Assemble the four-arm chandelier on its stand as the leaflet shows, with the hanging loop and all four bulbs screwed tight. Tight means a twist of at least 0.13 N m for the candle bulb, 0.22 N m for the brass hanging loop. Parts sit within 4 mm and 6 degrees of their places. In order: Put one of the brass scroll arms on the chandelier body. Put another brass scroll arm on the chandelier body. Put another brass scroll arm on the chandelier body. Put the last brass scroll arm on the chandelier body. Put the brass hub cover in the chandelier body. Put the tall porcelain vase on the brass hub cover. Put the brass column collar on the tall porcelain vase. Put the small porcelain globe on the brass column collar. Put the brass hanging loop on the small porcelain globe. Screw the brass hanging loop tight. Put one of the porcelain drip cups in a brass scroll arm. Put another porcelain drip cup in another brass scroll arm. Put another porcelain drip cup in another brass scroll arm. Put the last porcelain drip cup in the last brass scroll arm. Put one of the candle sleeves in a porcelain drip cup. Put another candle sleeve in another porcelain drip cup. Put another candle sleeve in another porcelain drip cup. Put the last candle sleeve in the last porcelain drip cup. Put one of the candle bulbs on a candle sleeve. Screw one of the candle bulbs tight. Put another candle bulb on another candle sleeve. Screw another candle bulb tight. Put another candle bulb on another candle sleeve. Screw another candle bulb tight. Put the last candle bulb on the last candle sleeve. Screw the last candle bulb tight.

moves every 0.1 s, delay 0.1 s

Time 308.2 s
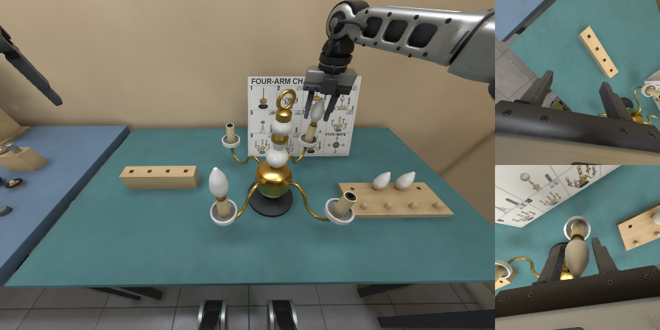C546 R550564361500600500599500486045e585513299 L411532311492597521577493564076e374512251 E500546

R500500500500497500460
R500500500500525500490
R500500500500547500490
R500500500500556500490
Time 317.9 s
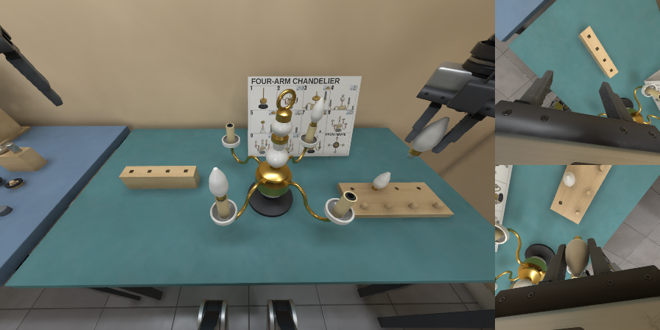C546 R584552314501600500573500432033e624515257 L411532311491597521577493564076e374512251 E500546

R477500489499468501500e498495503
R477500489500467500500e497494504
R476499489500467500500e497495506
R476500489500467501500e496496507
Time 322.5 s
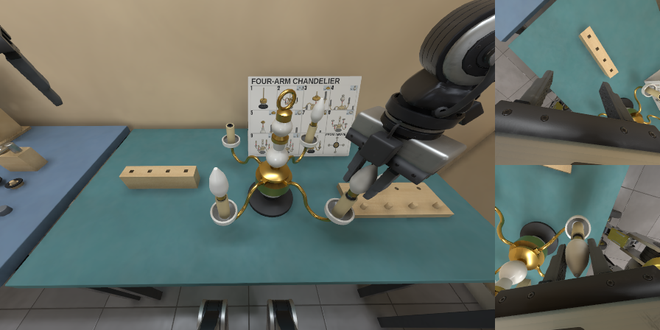C546 R551563297499600501536501407033e618508267 L411532311492598521577493564076e374512251 E500546

R500500499499556500500
R501501500499556500500e498494499
R501501499500556500500
R500501499500556500500
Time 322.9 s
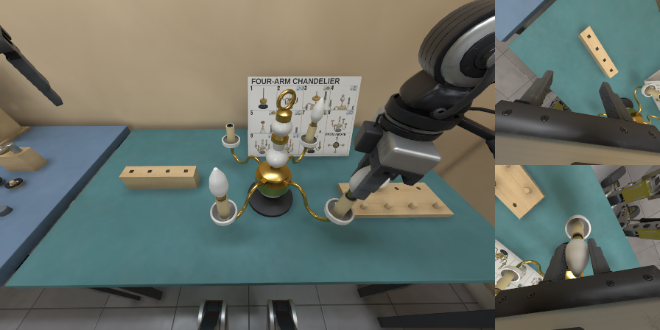C546 R551563297500600501454501411033e617505266 L411532311492597521577493564076e374512251 E500546

R500501499499556500500e497492499
R500501500499556500500
R500501500499556500500
R501501500500556500500e498493498
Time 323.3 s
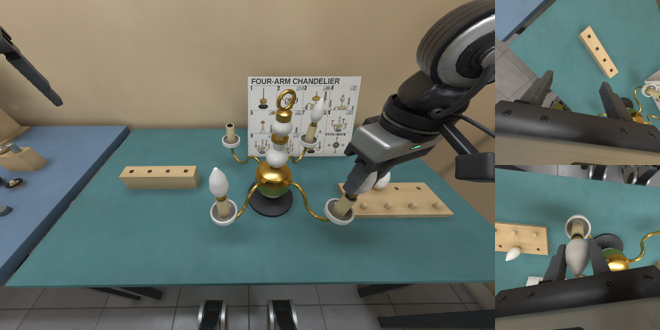C546 R551563297501600501403501477033e616502266 L411533311492597521577493564076e374512251 E500546

R500501500500556500500
R500501500500556500500
R500501500500556500500e497492497
R500501500500556500500
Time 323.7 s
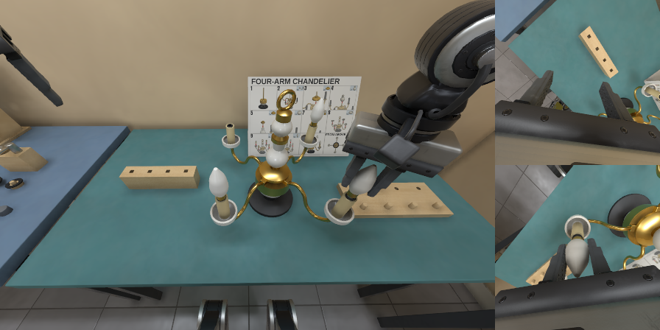C546 R551563297501600500419501558033e615499265 L411533311492597521577493564076e374512251 E500546

R500501500500556500500e500498499
R501501500500556500500
R501501500500552500500
R500501500500532500500
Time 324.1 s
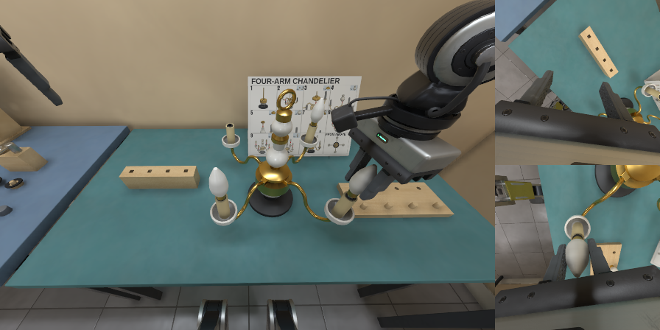C546 R551563297501600499490501599033e614497264 L411532311492597521577493564076e374512251 E500546

R500501500500511500500
hold
hold
R501501500500495500514
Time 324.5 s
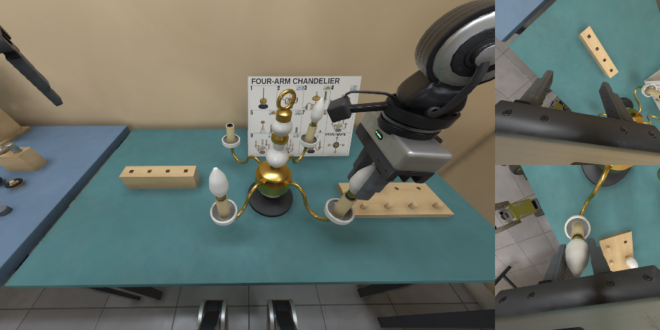C546 R551563297500600499509501600033e614496264 L411532311492597521577493564076e374512251 E500546

R501501500500488500512
R500501500500471500500
R499499500500454500500
R500499500500446500500e502506502
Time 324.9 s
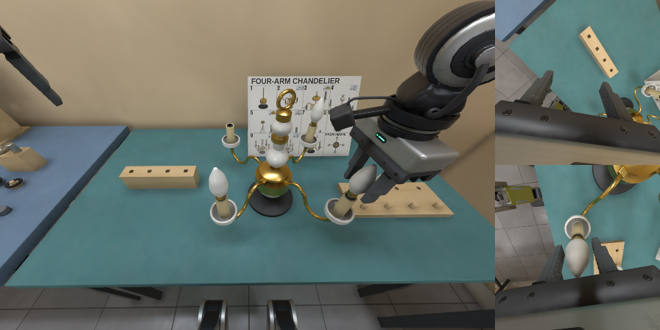C546 R551563297501600499477501597045e614498265 L411532311492597521577493564076e374512251 E500546

R500500500500445500500
R500500500500446500500
R500500500500446500500e503506501
R500500500500446501500
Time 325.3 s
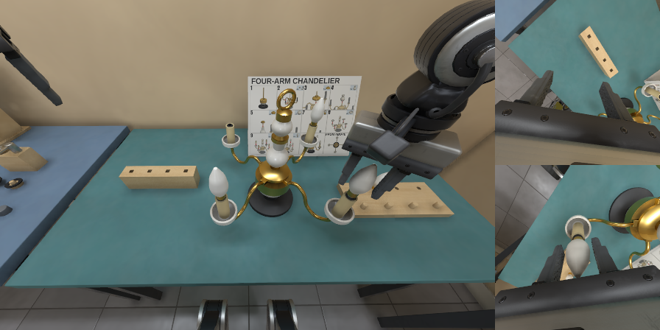C546 R551563297501600500413501549045e615501266 L411532311492597521577493564076e374512251 E500546

R500500500500446501500
R500501500500446500500e503505501
R500501500501446500500
R500500500501445500500
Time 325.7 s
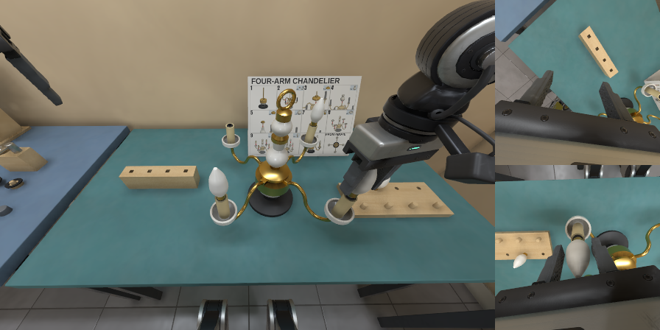C546 R551563297501600501405501468045e616504266 L411532311492597521577493564076e374512251 E500546

R500500500500445500500e502506501
R500500500500446500500
R500500500500446500500
R500500500500446500500e501504501
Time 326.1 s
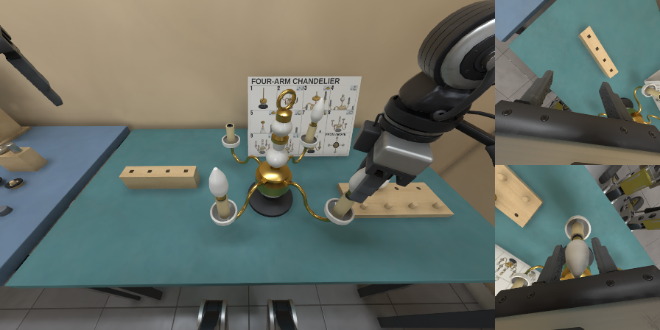C546 R551563297500600501460501409045e617507267 L411532311492597521577493564076e374512251 E500546

R501500500500446500500
R500500500500446500500
R500500500500445500500e500503501
R500500500500445500500
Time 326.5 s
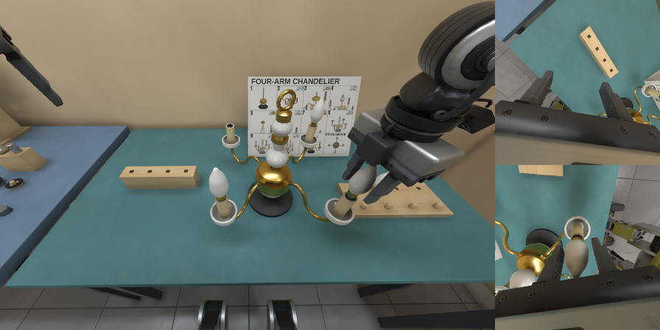C546 R551563297499600500540501408045e618510268 L411533311492597521577493564076e374512251 E500546

R500500500500446500500
R500500500500446500500
R500500500500446500500e500501501
R500500500500446500500
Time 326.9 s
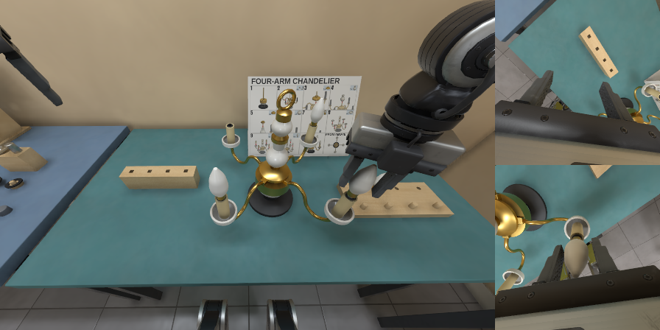C546 R551563297499600500595501468045e618511268 L411532311492597521577493564076e374512251 E500546

R500500500500446500500
R500501501500446500500
R500500501500449500500e500502502
R500500500500468500500
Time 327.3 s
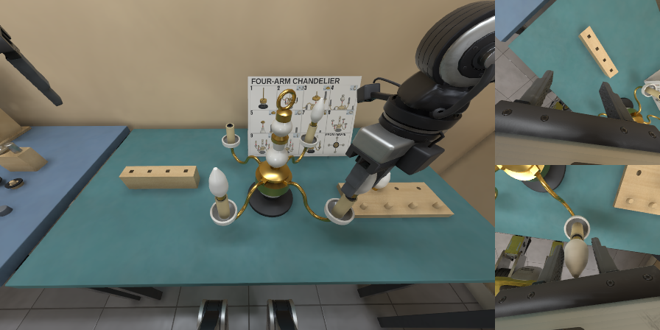C546 R551563297499600499588501548045e618513269 L411532311492597521577493564076e374512251 E500546

hold
hold
R500500500500500500500
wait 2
R500500500500503500460
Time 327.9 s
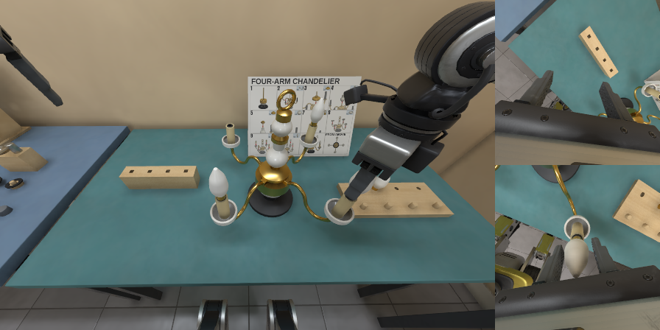C546 R551563297500600499577501563045e618513270 L411533311492597521577493564076e374512251 E500546

R500500500500508500460
R500500500500526500463
R500500500500546500500
R500500500500554500500e502495496
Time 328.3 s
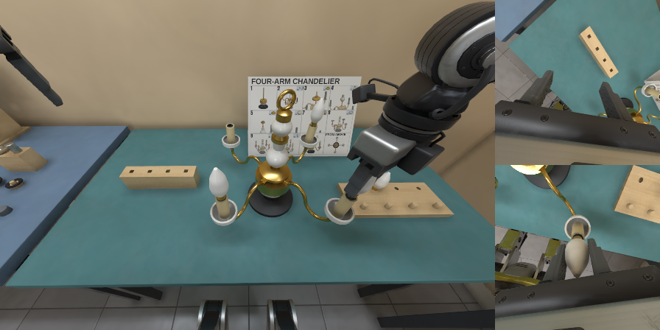C546 R551563297499600499592501538033e618513269 L411533311492597521577493564076e374512251 E500546

R501500500500555500500
R501500500500556500500
R501500500500556500500e500495497
R501500500500556500500
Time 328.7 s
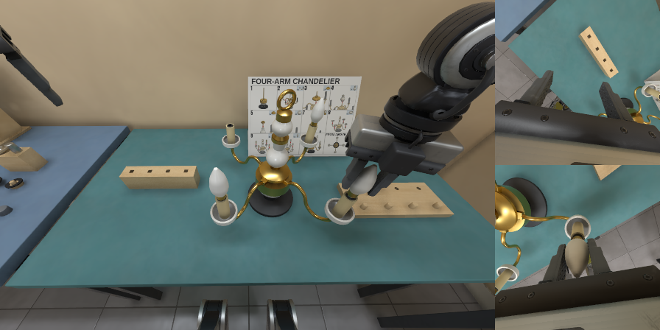C546 R551564297499600500590501456033e618512268 L411533311492598521577493564076e374512251 E500546

R501500500500556500500
R501500500500556500500e500494497
R501500499500555500500
R501500499500555500500
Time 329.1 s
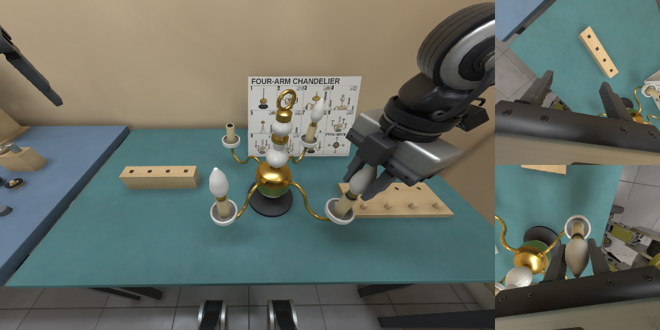C546 R551564297499600501526501404033e618509268 L411533311492597521577493564076e374512251 E500546

R502500499500556500500e499494497
R501500499500556500500
R501500498500556500500
R501500498499556500500
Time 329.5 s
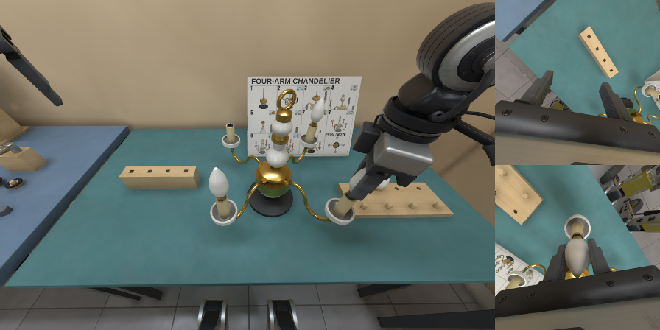C546 R551564297500600501445501417033e617507267 L411533311492598521577493564076e374512251 E500546

R501500498499555500500e498492498
R501500498499555500500
R501500498499556500500
R501500498499556500500e498493498
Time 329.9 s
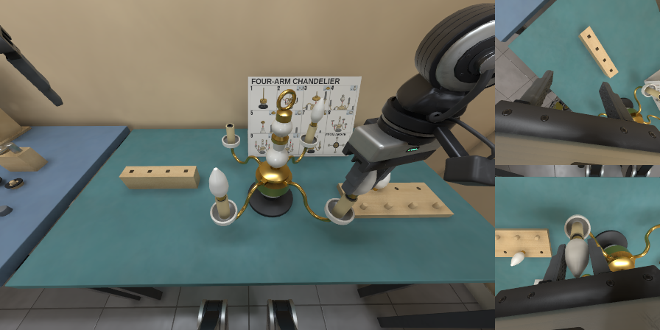C546 R551564297500600501401501486033e616504266 L411533311492597521577493564076e374512251 E500546

R500500498499555500500
R500500498499555500500
R500500498499556500500e498493498
R500500499499556500500
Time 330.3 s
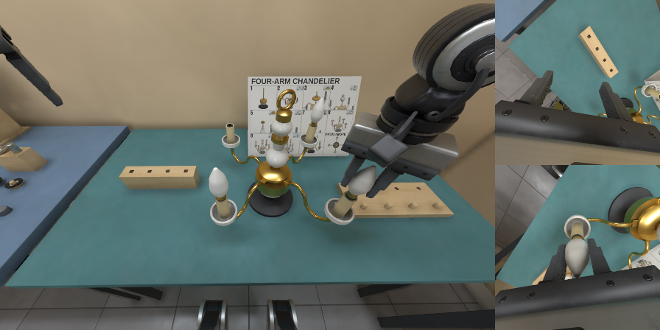C546 R551564297501600500424501565033e615502266 L411533311492598521577493564076e374512251 E500546

R500500499499556500500e498492497
R500500499500556501500
R500500499500552500500
R500500500500532500500
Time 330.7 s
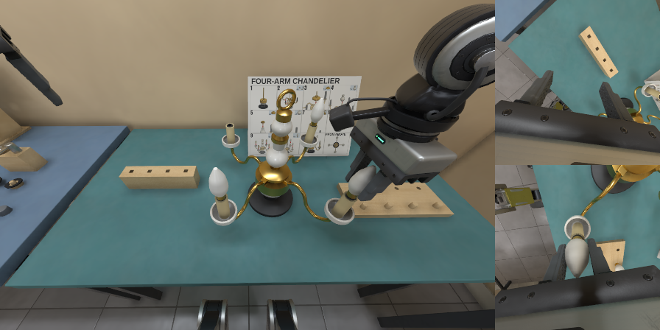C546 R551564297500600500499500600033e615498265 L411532311492598521577493564076e374512251 E500546

hold
hold
R500500500500500500500
R500500500500499500514
R500500500500496500512
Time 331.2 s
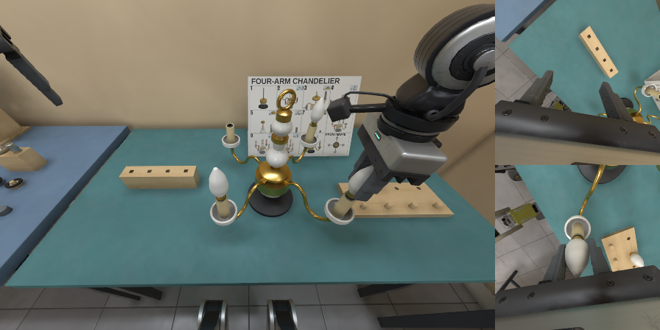C546 R551564297500600499517501599033e614498265 L411532311492597521577493564076e374512251 E500546

R500500500500489500500e499498500
R500500500500471500500
R500500500500453500500
R500500500500446500500
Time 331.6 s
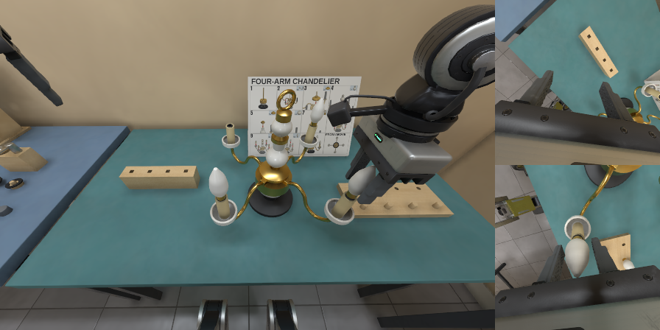C546 R551564297500600499494501600045e614498265 L411533311492597521577493564076e374512251 E500546

R500500500500445500500e502506502
R500500500500445500500
R500500500500445500500
R500500500500445500500e502505501
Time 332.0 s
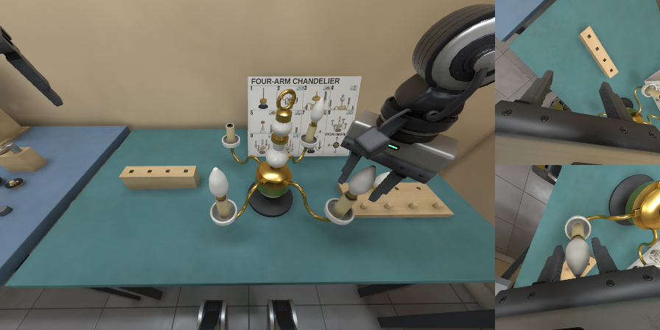C546 R551564297501600500422501563045e615501266 L411533311492597521577493564076e374512251 E500546

R500500500500445500500
R500500500500445500500
R501501499500445500500e503506500
R500500499500445501500
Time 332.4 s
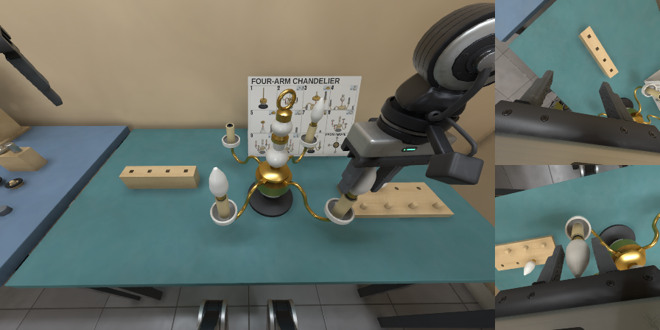C546 R551564297501600500401501484045e616504267 L411532311492597521577493564076e374512251 E500546

R500500500500445501500
R500500501500445500500e503505500
R500500500501444500500
R500500500500444500500
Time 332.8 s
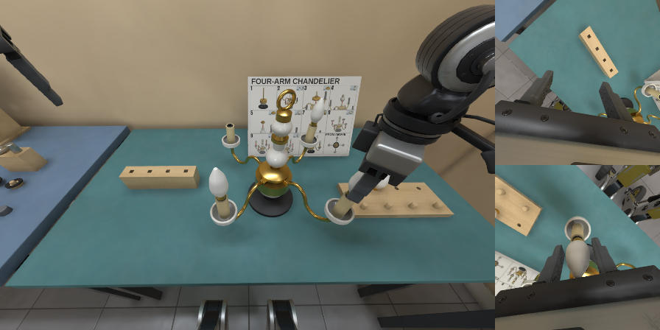C546 R551564297500600501446500416045e617507267 L411532311492597521577493564076e374512251 E500546

R500500500500445500500e501504501
R500500500500445500500
R500500500500445500500
R501500500500445500500e500504501
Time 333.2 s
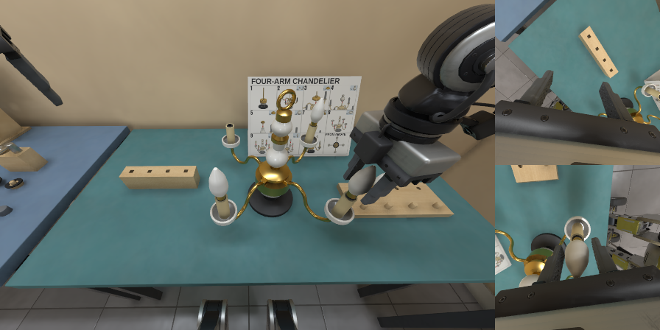C546 R551564297499600501528501404045e618509268 L411532311492597521577493564076e374512251 E500546

R500500500500445500500
R500500500500445500500
R500500501500445500500e500503502
R500500501500445500500
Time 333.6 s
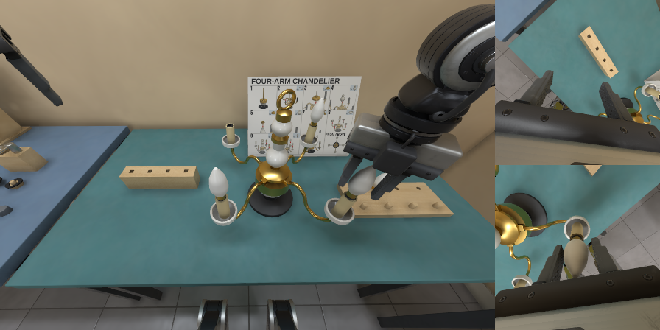C546 R551564297499600500590501457045e618512268 L411532311492597521577493564076e374512251 E500546

R500500500500445500500
R500500500500445500500e500504502
R500500500500448500500
R500500500500468500500
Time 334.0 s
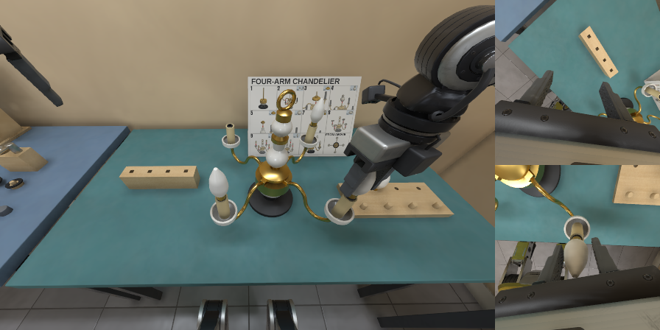C546 R551564297499600499592501538045e618513269 L411533311492597521577493564076e374512251 E500546

R500500500500489500500
R500500500
hold
R500500500500501500460
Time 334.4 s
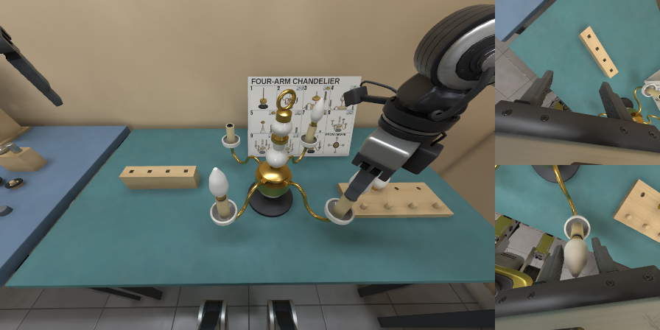C546 R551564297500600499577501563045e618514270 L411532311492597521577493564076e374512251 E500546

R500500500500503500460
R500500500500508500466
R500500500500526500500e500495498
R500500500500546500500
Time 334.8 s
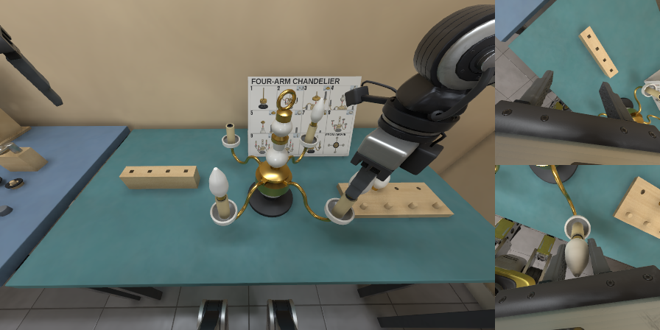C546 R551564297500600499581501559033e618514270 L411532311492597521577493564076e374512251 E500546

R500500500500554500500
R501500501500555500500e500496497
R501501500500556500500
R501500500500556500500
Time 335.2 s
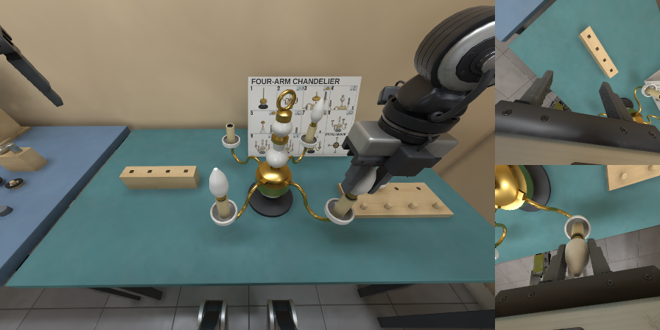C546 R551564297499600499599501487033e618512269 L411533311492598521577493564076e374512251 E500546

R501500500500556500500e500494497
R501500500500556500500
R501500499500555500500
R501500499500555500500e499495498
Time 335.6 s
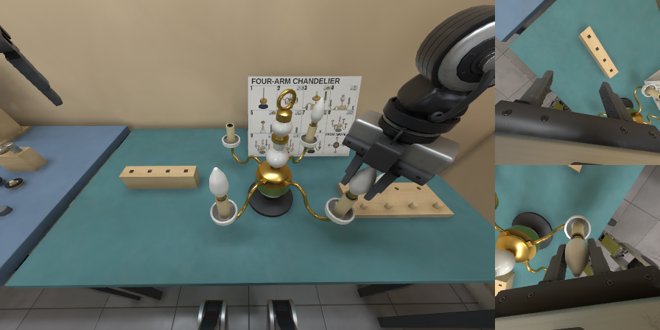C546 R551564297499600500555501417033e618510268 L411532311492597521577493564076e374512251 E500546

R502500499500556500500
R502500499500556500500
R502500498500556500500e498494498
R501500498500556500500
